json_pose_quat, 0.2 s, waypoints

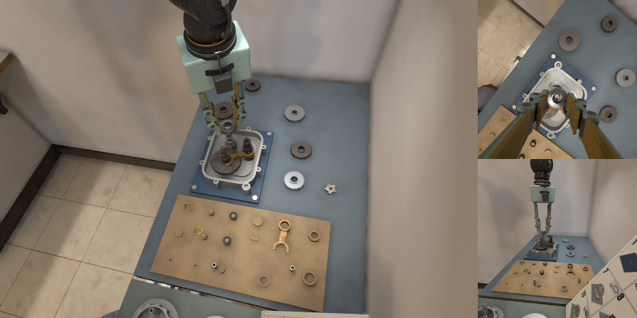R 659 -317 144, 4 3 -100, 50 -86 0, 39. Camera 213 -510 733, 50 20 -84, 23 -97 -10
{"arm": {"position": [0.659, -0.317, 0.144], "rotation": [0.007, -0.965, -0.260, -0.024], "gripper": 0.039}}

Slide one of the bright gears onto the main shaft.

{"arm": {"position": [0.659, -0.317, 0.129], "rotation": [0.007, -0.966, -0.256, -0.025], "gripper": 0.030}}
